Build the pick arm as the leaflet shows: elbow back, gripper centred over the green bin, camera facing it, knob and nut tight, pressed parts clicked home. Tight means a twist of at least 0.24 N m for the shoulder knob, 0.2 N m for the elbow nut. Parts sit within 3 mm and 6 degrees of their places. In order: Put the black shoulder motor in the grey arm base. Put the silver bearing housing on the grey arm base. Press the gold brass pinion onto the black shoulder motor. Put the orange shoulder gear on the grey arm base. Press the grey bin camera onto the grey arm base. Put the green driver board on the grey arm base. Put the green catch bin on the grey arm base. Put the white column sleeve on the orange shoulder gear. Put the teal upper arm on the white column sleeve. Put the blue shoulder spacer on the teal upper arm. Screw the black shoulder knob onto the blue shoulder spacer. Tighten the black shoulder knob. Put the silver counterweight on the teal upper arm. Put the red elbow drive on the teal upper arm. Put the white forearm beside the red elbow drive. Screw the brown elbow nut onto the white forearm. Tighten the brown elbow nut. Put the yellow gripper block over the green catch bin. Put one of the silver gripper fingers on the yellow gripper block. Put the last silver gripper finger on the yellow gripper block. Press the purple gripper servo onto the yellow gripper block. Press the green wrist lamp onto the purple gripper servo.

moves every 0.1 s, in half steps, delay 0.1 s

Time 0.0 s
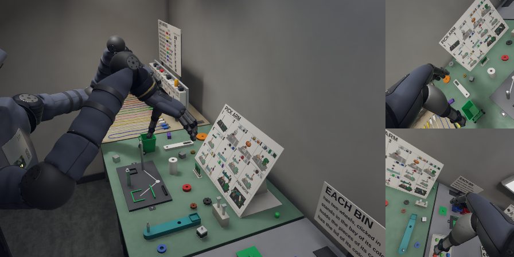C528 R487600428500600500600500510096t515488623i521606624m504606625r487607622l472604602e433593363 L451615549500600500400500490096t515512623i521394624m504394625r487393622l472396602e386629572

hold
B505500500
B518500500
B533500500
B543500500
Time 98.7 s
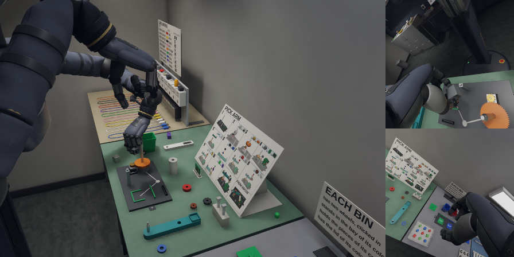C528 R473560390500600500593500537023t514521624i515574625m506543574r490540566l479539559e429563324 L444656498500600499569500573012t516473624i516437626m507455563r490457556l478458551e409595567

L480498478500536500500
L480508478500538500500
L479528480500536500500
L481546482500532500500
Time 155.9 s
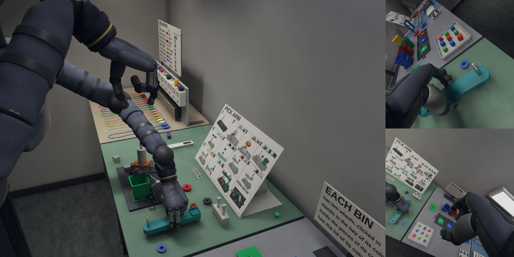C528 R473560390500600500593500537023t514521624i515574625m506543574r490540566l479539559e429563324 L484686438500600501456499590030t515476624i524430626m506430625r490459557l478459551e430613523

L476462553498462500500t503472491i498515496m499514495r499498499
L476462553500462502500t503468489i498517495m499516494
L478462553500462502500t504467488
L478464553500460500500m500515494e469502551
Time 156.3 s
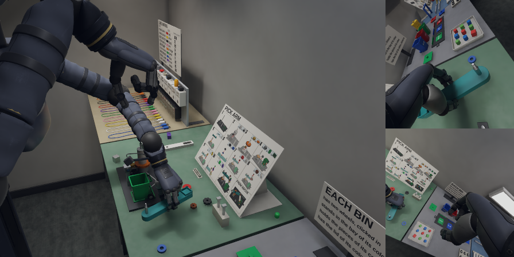C528 R473560390500600500593500537023t514521624i515574625m506543574r490540566l479539559e429563324 L479677451500600500429500571030t515476624i523431626m506431625r490457556l478458551e423614538

L478466555500460500500t503468489
L478466555500462502500
L476466555500462502500
L477466557500462500500t503469489
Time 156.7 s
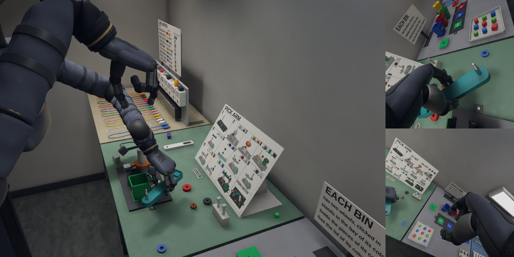C528 R473560390500600500593500537023t514521624i515574625m506543574r490540566l479539559e429563324 L474670462500600500413500550030t515476624i523431626m506431625r490457556l478458551e416614547

L478466557500462500500t503470490i499515496m499514495
L480466554500462502500
L478468555500462502500t503471491
L476466555502462501500e481492525
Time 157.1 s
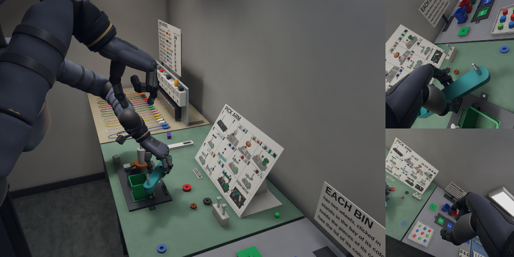C528 R473560390500600500593500537023t514521624i515574625m506543574r490540566l479539559e429563324 L469661476500600499402501519030t515476624i524431626m506431625r490457556l478458551e409615554

L476464555502462501500e485488524
L478464555500462502500t503472491m500513495
L478466553500462502500i498514496
L477468551500462502500t502473491
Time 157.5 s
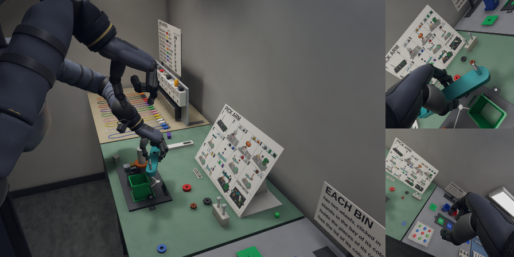C528 R473560390500600500593500537023t514521624i515574625m506543574r490540566l479539559e429563324 L465654486500600499400500493030t515476624i524431626m506431625r490457556l478458551e405613559

L481470550500462502500
L481472550500462502500t503472491
L479472548500462502500
L477472549502462501500
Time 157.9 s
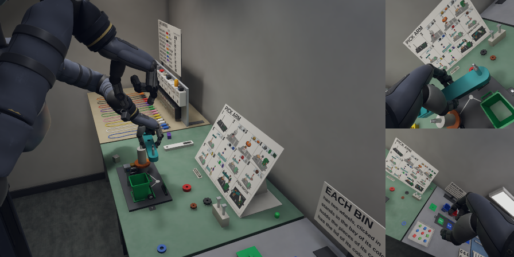C528 R473560390500600500593500537023t514521624i515574625m506543574r490540566l479539559e429563324 L460647498500600499406500465030t515476624i523431626m506431625r490457556l478458551e402612562

L477476551502462501500e491490513
L477488551500464502500e485490516
L479504552500464502500
L485522543500470502500
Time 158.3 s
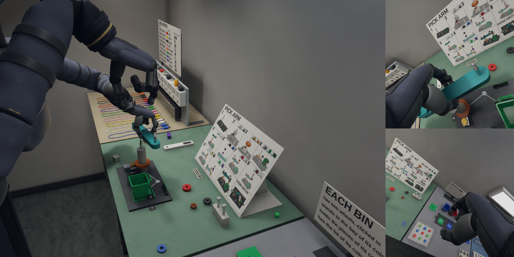C528 R473560390500600500593500537023t514521624i515574625m506543574r490540566l479539559e429563324 L455644509500600500420500440030t515476624i523431626m506431625r490457556l478458551e398611565

L492542527500482500500
L497540513500492500500
L499520504
hold
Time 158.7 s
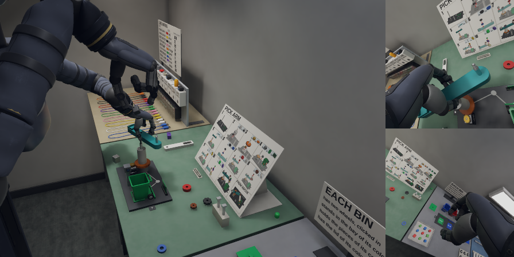C528 R473560390500600500593500537023t514521624i515574625m506543574r490540566l479539559e429563324 L454651514500600499428499430030t515476624i523431626m506431625r490457556l478458551e394613566

L500500498
hold
L498502499
L498506499500498500500
L497510497
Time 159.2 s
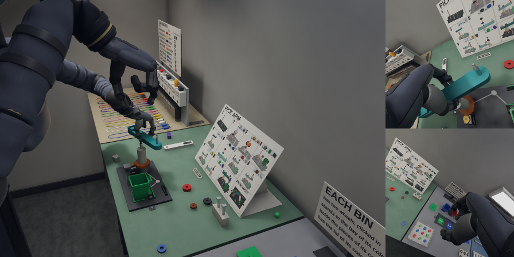C528 R473560390500600500593500537023t514521624i515574625m506543574r490540566l479539559e429563324 L454651514500600499428499430030t515476624i523431626m506431625r490457556l478458551e394613566

L497512497
L498510499
L498510499
L500512500
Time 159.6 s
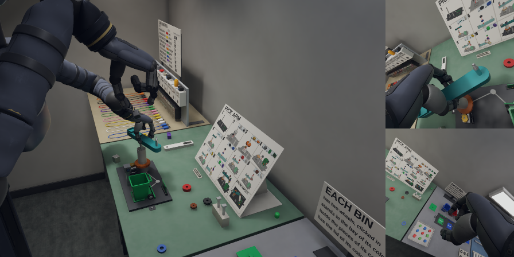C528 R473560390500600500593500537023t514521624i515574625m506543574r490540566l479539559e429563324 L453654514500600499429500430030t515476624i523431626m506431625r490457556l478458551e394614565

L502512500
L500510500
L500510500
L500510500
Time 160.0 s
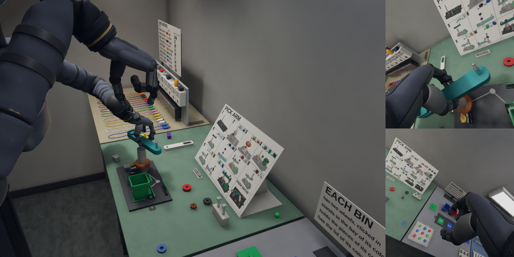C528 R473560390500600500593500537023t514521624i515574625m506543574r490540566l479539559e429563324 L453657513500600499429499430030t515476624i523431626m506431625r490457556l478458551e393615565

L498510500
L499510502
L499508502
L500508500
